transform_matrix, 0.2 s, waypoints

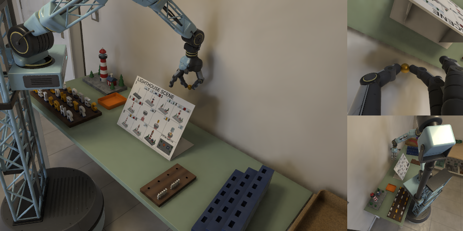R 793 -19 279, 10 13 -99, -83 56 -1, 19, tips 0 -22 176, 30 95 176, 0 20 178, -30 95 176. Base. Camera 331 -1312 951, 24 81 -54, 97 -24 8
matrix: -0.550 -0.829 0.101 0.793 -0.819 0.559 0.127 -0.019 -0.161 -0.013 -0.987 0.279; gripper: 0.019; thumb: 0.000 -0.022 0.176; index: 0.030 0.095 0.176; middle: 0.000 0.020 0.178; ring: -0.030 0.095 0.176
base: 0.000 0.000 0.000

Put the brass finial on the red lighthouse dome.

matrix: -0.498 -0.862 0.096 0.761 -0.847 0.508 0.157 0.032 -0.184 -0.004 -0.983 0.295; gripper: 0.004; thumb: 0.000 -0.017 0.173; index: 0.030 0.094 0.176; middle: 0.000 0.009 0.174
